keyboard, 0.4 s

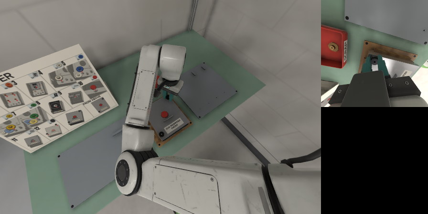R 39 483 290, 0 100 -1, 87 0 -49, 21. Base. Head -34 64. Camera 540, 0 90 44, 100 0 0

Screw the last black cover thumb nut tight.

> e34 x4
